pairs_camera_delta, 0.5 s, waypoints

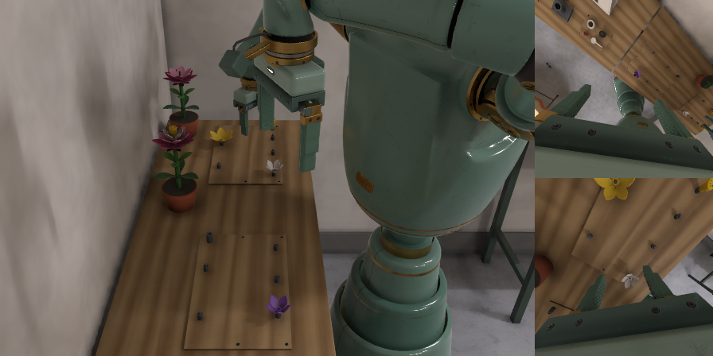R -37 -146 1490, 0 82 57, 67 -43 61, 65. L 25 -51 732, -1 83 56, -44 -51 74, 110. Base. Camera 858, 1 -83 -56

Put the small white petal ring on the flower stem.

R: position x=+61 y=+58 z=-17 rotation rx=-0.8 ry=-11.4 rz=-7.0 grip=+3 | L: position x=+0 y=+0 z=+0 rotation rx=+0.2 ry=+0.1 rz=-0.3 | base forward=+0 left=+0 turn_left=+0.0
